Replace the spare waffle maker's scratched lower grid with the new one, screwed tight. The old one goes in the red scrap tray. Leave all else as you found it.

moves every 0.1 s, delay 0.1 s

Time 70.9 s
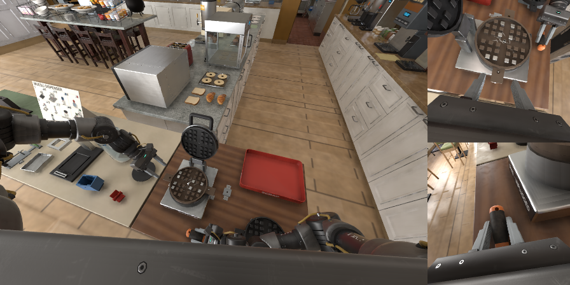C551 R479689266425561524530500595036e593635264 L438655328553583483469500405056e368557303

hold
hold
R501497500
R502486499
R503473499e506495507
R504459500
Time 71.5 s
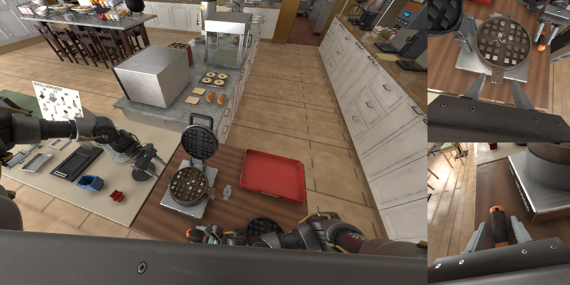C551 R479689266425561524530500595052e594634264 L438655328553583483470500405056e368557303

R504452502500500500497
R500451512500500500507
R497456523500500499490
R492466537499500498495
R489476544499500498494e485464563
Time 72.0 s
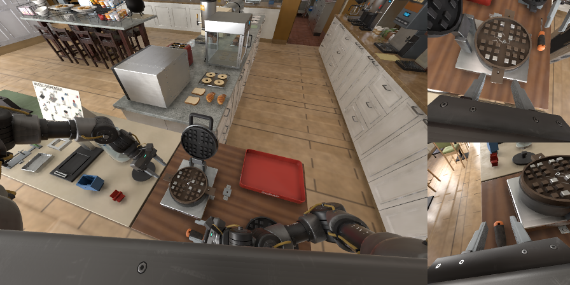C551 R480666270425562524531500595045e596630273 L438655328553583483470500405056e367557303

R487484550499500498500
R487486551499500498491
R488487550499500498500
R488487549499500498495
R488489549499499497500
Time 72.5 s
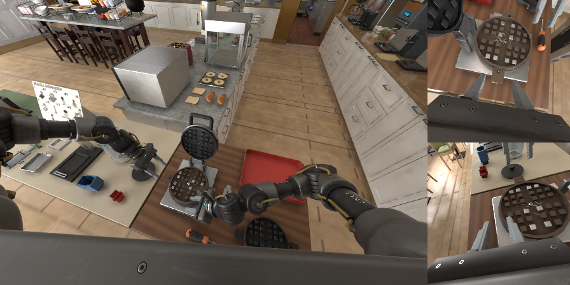C551 R474657293427564524531500595035e589611299 L438655328553583483470500405056e368557302

R489494547
R490504540
R493514530500500499496
R496517520 L501499499
R498515513500501500500
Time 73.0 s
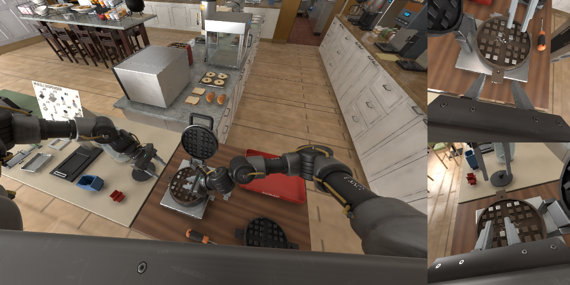C551 R469656314429567522530500595026e582601308 L438655328553583483470500405056e368557302

R499510507
hold
R500501501
hold
hold
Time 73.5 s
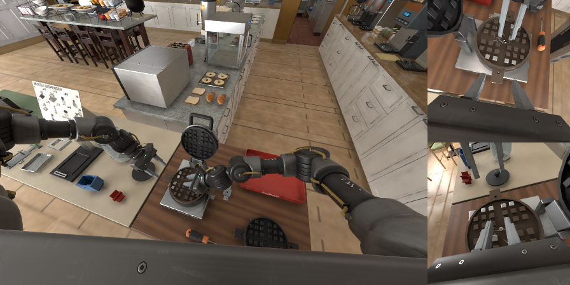C551 R468661318429567523531500595026e581603308 L438655328553583483470500405056e368557303

hold
R500507500
R500513501 L500500500
R500516500
R500511500
R500507499
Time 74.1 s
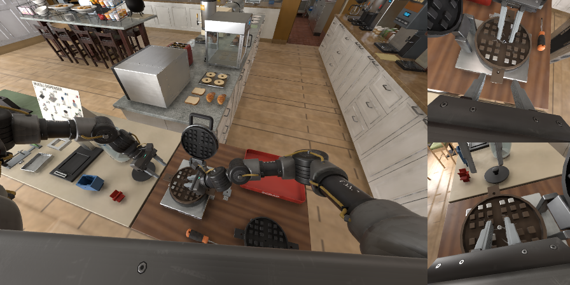C551 R468665318429567523531500595026e580605307 L438655328553583483470500405056e368557303

R500502500
R500501500
hold
R500500500500500500474
hold
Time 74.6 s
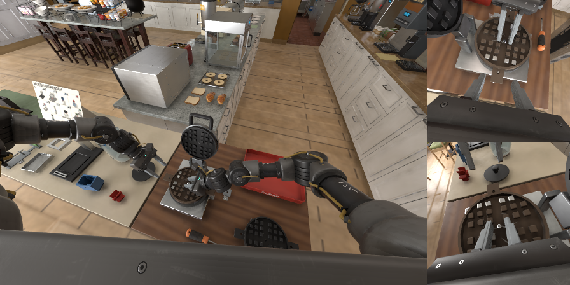C551 R468667318429567523531500595026e580606306 L438655328553583483470500405056e368557303

hold
hold
hold
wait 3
R503488499
R508477497
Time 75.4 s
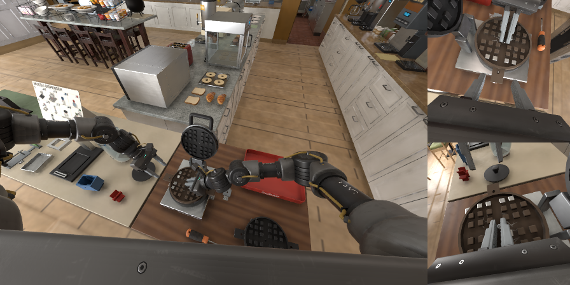C551 R468667318429567523531500595010e580606306 L438655328553583483470500405056e368557303

R522472492e523481507
R535476485
R545486479
R549497474
R551504472
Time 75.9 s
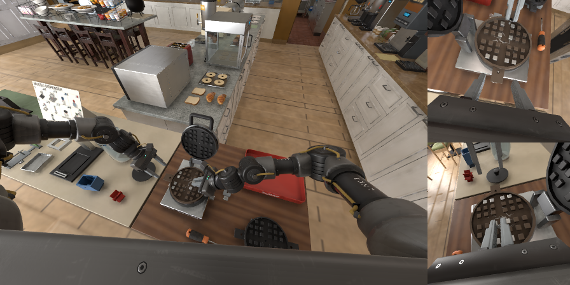C551 R480656313429567523531500595010e593600307 L438655328553583483470500405056e368557303

R550506472
R550506472
R549507471500499500500
R548507470
R547508468500498500500e545495458
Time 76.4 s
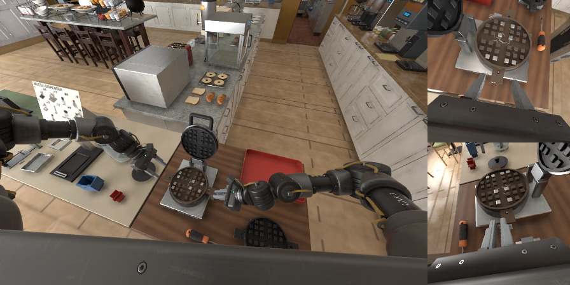C551 R504659300429567523530500595010e618601291 L438655328553583483470500405056e368557303

R546508467e543492457
R545509467500498500500e540489456
R544510466500498500500e537488453
R543511465500498500500e534484455
R544511464500498501500
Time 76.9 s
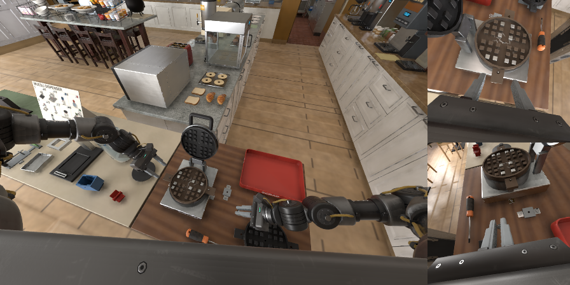C551 R527663284429567521528500596010e638597270 L438655328553583483470500405056e368557303

R544511464500497501500
R543511465500497500500
R541512466500497500500
R534518472
R523523481500499500500
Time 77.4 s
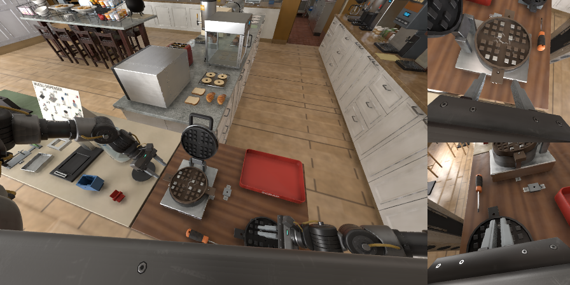C551 R548668267428567518523500597010e651587249 L438655328553583483470500405056e367557303

R511524490
R504520497
R500513500
hold
hold
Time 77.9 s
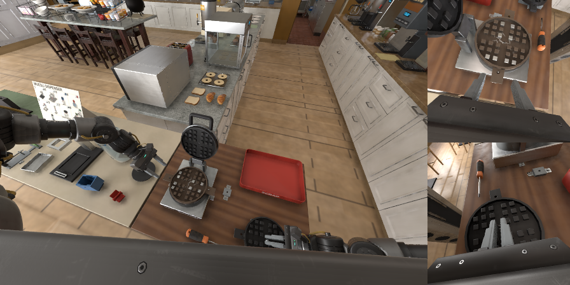C551 R554678261427567517522500597010e651589246 L438655328553583483470500405056e368557303

R500500500
hold
hold
R500505501
R500508500
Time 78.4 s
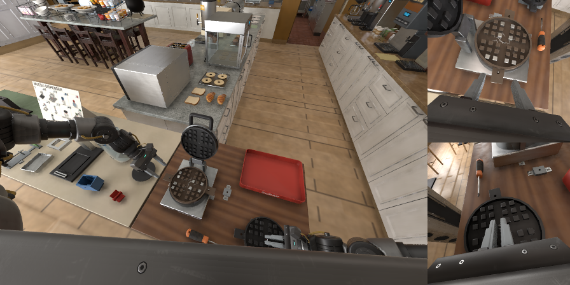C551 R554678261427567517522500597010e651589246 L438655328553583483470500405056e368557303

R501507500
R500503500
R500501500
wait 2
R501502500
R501503500
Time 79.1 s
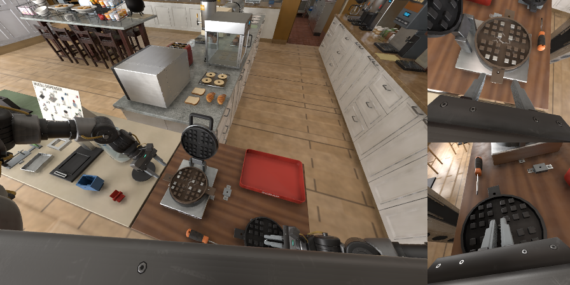C551 R555681262427567517522500597010e650590246 L438655328553583483470500405056e368557303

R500504500
R500503500
R500502500
R500501500
hold
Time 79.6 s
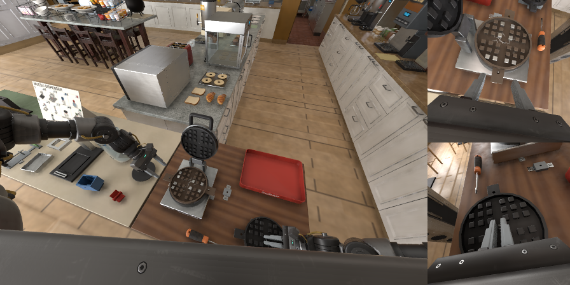C551 R555682262427567517522500597010e650591246 L438655328553583483470500405056e368557303

hold
hold
R500503500
R500504500500500500514
R500504500500500500512
hold
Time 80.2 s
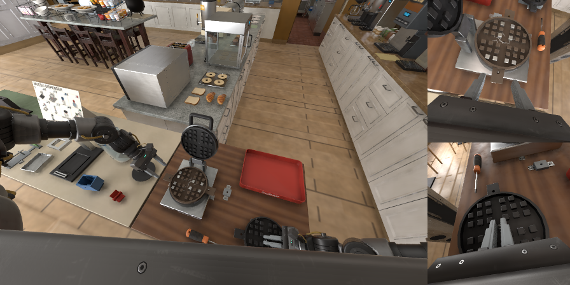C551 R555683262427567517522500597010e650592246 L438655328553583483470500405056e368557303

hold
R500497499
R500484499
R499470502500500500507
R491462512499500498500e507481507
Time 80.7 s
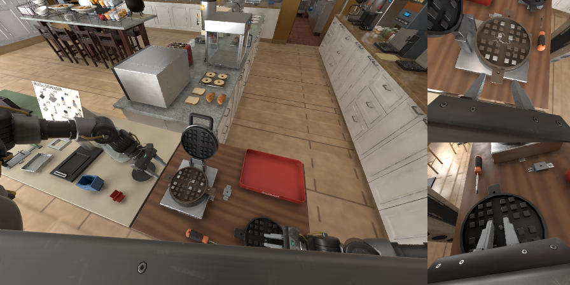C551 R555682261427567517522500597022e650591246 L438655328553583483470500405056e368557303

R480464522498501496515
R470472533498502494500
R465481540498503492507
R463486543498503491500
R463487544498503491507
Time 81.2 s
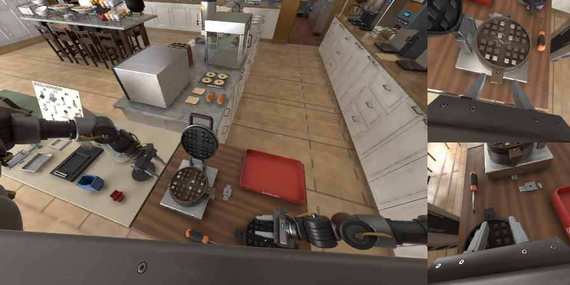C551 R543666275434574517526500597044e649588256 L438655328553583483470500405056e368557303

R462488543498503492500e458502575
R461489542498503493504 L501501500
R458490538498502494500 L504510498
R455491535498502495500 L509520497500500500503
R451492531499501496500 L513527495
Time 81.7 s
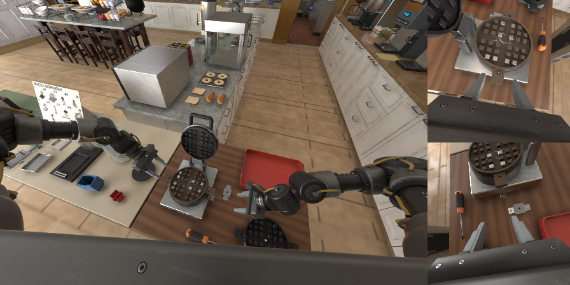C551 R526661293444581517529500596055e628590290 L438656328553583483470500405056e368557303

R450494528 L514528496500500500492
R451498524 L512525496
R455504521500500500495e451499524 L508518497
R466514514 L505510498
R477520509500500500493
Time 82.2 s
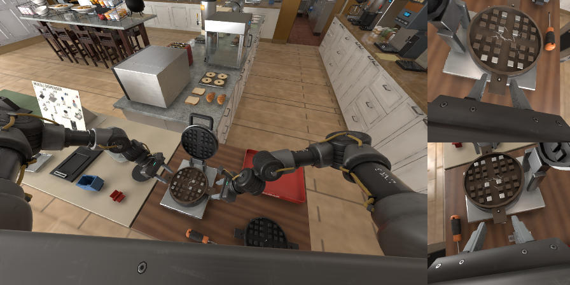C551 R500660308447583517530500595055e600587310 L445669326553583483469500405048e373566307

R487523504
R491520503
R495513502
hold
hold
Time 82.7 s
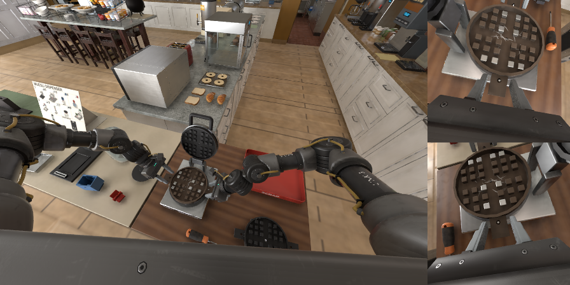C551 R494669310447583517530500595048e592593310 L445669326553583483469500405048e374567307

R500499499500500500460 L499500500500500500460
R501499499500500500460 L500500500500500500460
R501500500500500500460 L500500500500500500460
R500500500500500500461 L501500500500500500490
R500500500 L500500500500500500490
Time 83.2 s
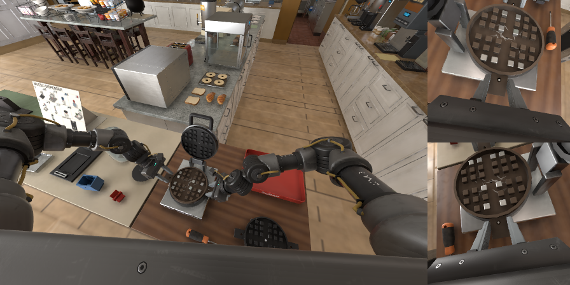C551 R494669310447583517530500595036e592593310 L444669326553583483469500405036e374567307

L500500500500500500490
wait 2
R501488499 L501488499
R504476497 L504475497
R513464490 L513463489
R525463481 L525462479500499500500
R539471480500496501500 L538470473500497499500e501490503
R550482483500494501500 L547482473500495499500
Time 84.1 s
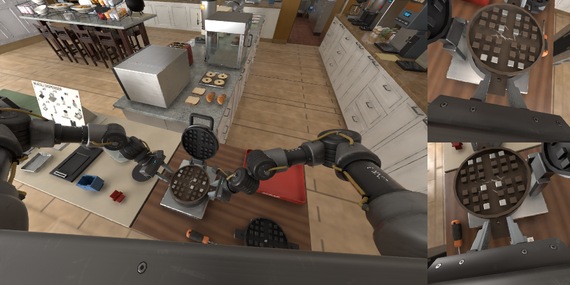C551 R499658306447583517530500595036e597586312 L449658322553583484470500404036e372561305

R556493488500492500500 L553492475499493499500
R556497491500492500500e559487466 L554496477499493499500
R557499491500492500500e558483462 L554498476500492499500
R556499490500492500500 L553497474500493499500
R557499491500492500500 L554497475500493499500
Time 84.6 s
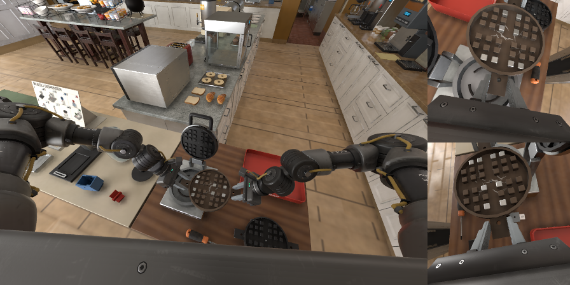C551 R524653300445583510518500598036e623578299 L473654310554583490483500402036e381565312

R557500493500492500500 L555498477499493499500
R557502498500493500500 L556501483499493499500e556515523
R557504503500493500500 L556503488500493499500
R556505509501493500500 L556505495500494500500
R555507514501494500500 L554506501500494500500
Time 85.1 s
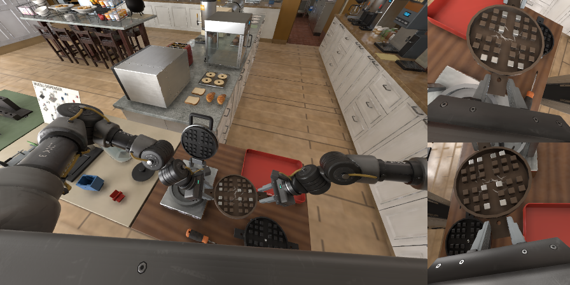C551 R550654298444583502505501600036e645570279 L497654301556583497495500400036e406573324

R553510521501495500500 L553508509500495500500
R551512526500495500500e505492493 L551511515500495499500
R548513532500496500500e499494504 L548513522500496499500
R544514535500497499500e495496511 L544514527500497499500
R540515539500498499500 L540514532500498499500
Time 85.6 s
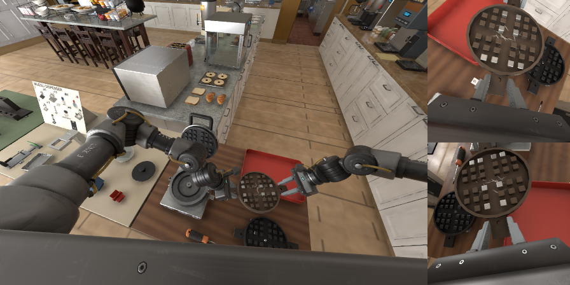C551 R578659309443582496493500600036e650565271 L526659306556583503506500400036e432579327

R538516541501498499500 L538515534500498499500
R537517542501498499500 L537515536501498499500
R536517542 L536516536501498500500
R535517541500499499500 L535515536501498500500
R533515537500499499500 L532513533500498499500
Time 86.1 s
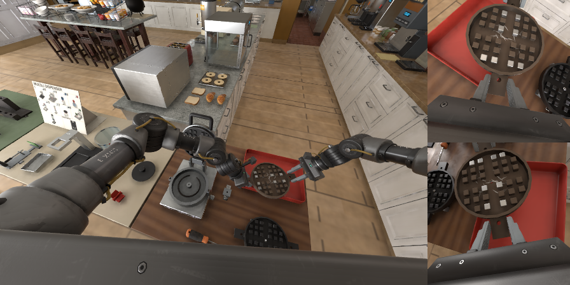C551 R598667328444582494489500599036e643568283 L546668322555583505510500401036e450584325

R525512530500499499500 L525510526
R517508521 L517507518501499499500
R508504512 L508503509
R502501504500500499500 L502500503
hold
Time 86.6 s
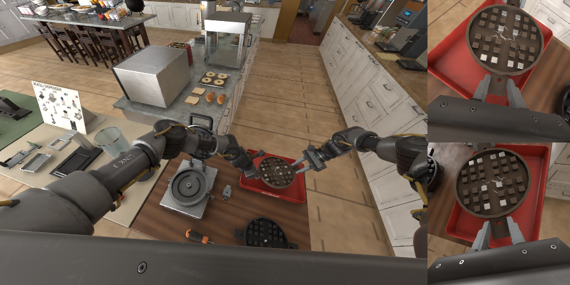C551 R609673340444582492487500599036e631573294 L558673334555583506513499401036e464586320

R499499500
hold
hold
hold
hold
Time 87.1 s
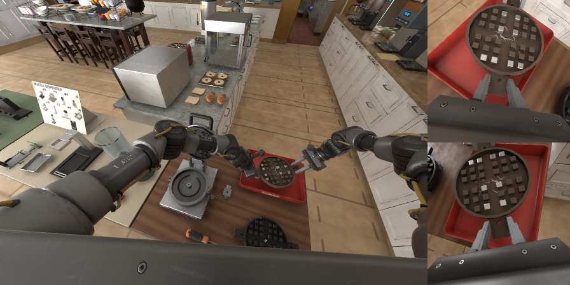C551 R609673341444583492487500599036e630573295 L558673334555583507513499401036e464586320

hold
R499498499 L499498498
R499498499 L499498498
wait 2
R500511499 L499510499
R500523500500501500500e489517505 L499523500
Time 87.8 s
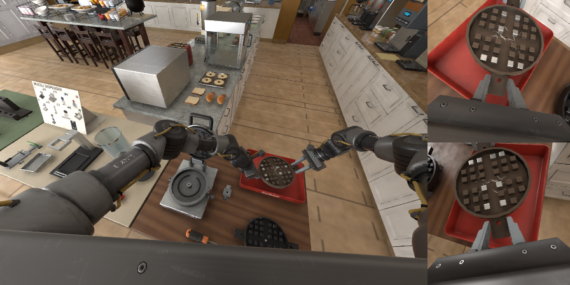C551 R609673341444583492486500599036e630573295 L557673334555583507513500401036e464586320

R499533499e483525506 L499533499
R500531501e481526505 L500531500
R499526500 L499526499
R500518499 L499518499
R499508499 L499508499
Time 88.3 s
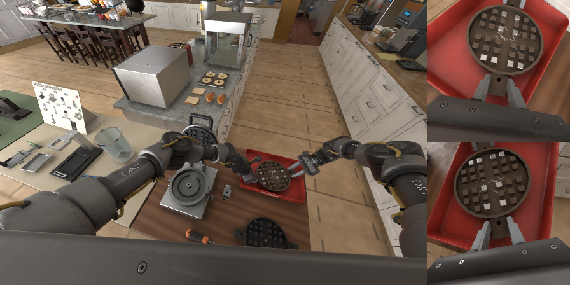C551 R609687341444583493487500599036e622585297 L557687334556583507513499401036e468595314

L499503499
hold
R500500500
hold
hold
hold
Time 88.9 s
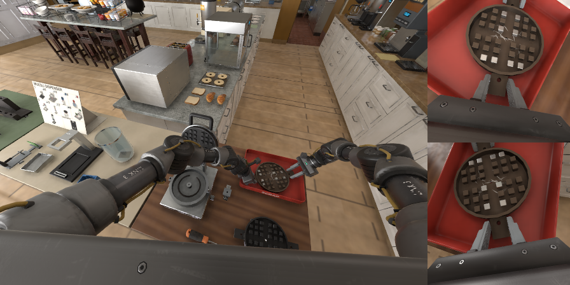C551 R609689341444583493487500599036e621587298 L558689334556583507513500401036e469597313

hold
L500499501
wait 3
R500501500500500500514 L501500500500499501514
R500501500500500500510 L501500500500499501510
hold
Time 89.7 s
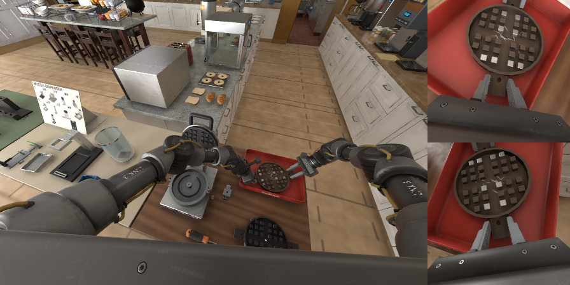C551 R610689341444583493487500599036e621587298 L558689335556583507512500401036e470597313

L500500500500500500500
hold
hold
R499492499 L499494499
R500478499 L499483499
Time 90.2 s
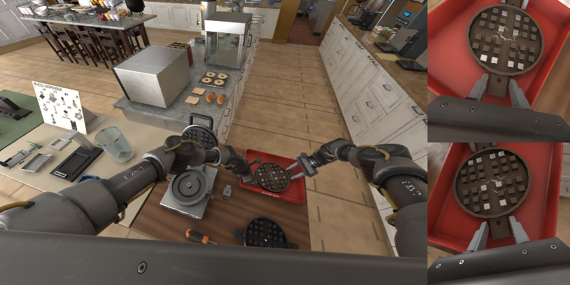C551 R609689341444583493487500599046e621587298 L558689335555583507513500401046e470596313

R499464496 L499470499
R497456488500501501500 L497461496500501499500
R494461474500503503505 L493462487500502498505
R491475460500505505500 L485472474500504496500
R488490449500505506500 L481485463500506495503e466496511
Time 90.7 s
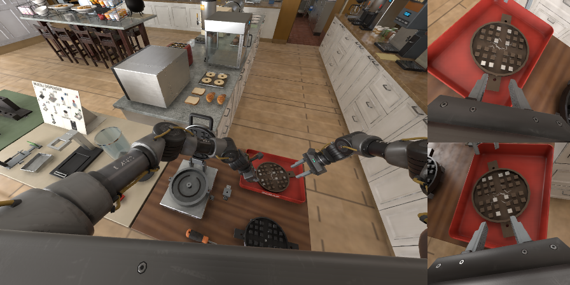C551 R608673334443582495490499600051e635572291 L556674331557582506511500401046e463588319

R487496445500506506500 L478493458499507494500
R487498445500506506500 L477497457499507494500
R488499445500506506500 L476500456499507494500
R488499445500506506500 L477499457499507494503
R487499444500506506504 L476499456499507494500
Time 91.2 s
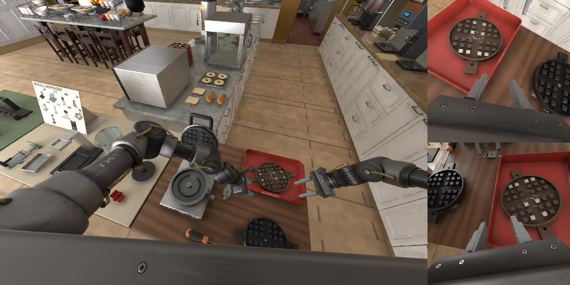C551 R602671309435576501500498600051e651569267 L545671311565576499500499400049e446590323

R487499445500507506503 L476499456499507494505
R487498445500506506500 L477499457500507494500
R488498445500506506500 L477499457500507494500
R488498446500506506500 L476499457500506494500e473515490
R488499446500506506503 L476499457499506494503
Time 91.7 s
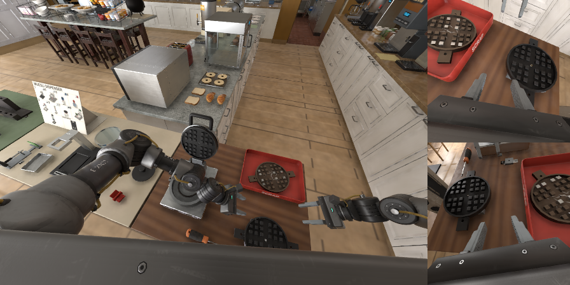C551 R596670282429570509511499599054e658567246 L534670290571569492489500401054e431597320

R488499446500506506500 L477499457499507494500
R488500448501506506504 L478501460499507494500
R489502450501506506500 L480505465499506495500
R492507462500504505500 L486509475500504496500
R495513479 L493513487
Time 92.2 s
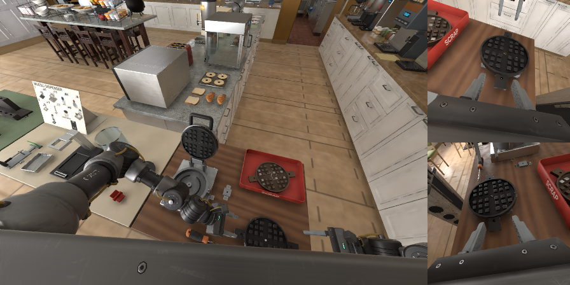C551 R590671257424563517521499598058e660565233 L523671271576563483479500402057e419605313

R498515494500501501500 L498513497500500499504
R500510500 L501508501
L501503501
L500500500500500500497
R500500499
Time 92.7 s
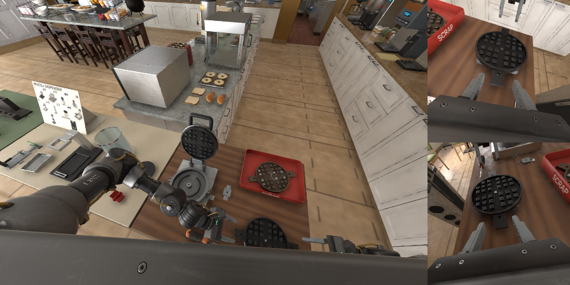C551 R589675253423561518522500597058e658569234 L522675269577561483478500402061e416609309

hold
hold
hold
L500500500
hold
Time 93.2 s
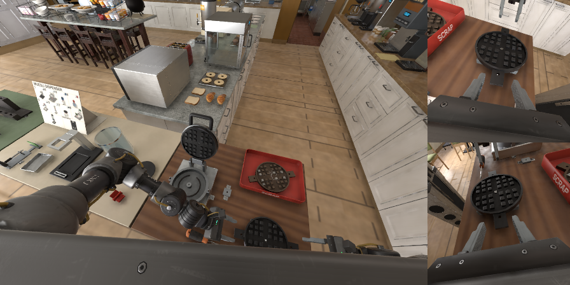C551 R590675253423561517522500597058e659569234 L522675269577562483478500402058e416609309

hold
R495507501 L505507499
R490515503500500500497 L510515499500501500497
R486521504500500500507 L514521498500501500507
R487521505500501500490 L514521498500500500490e518511495
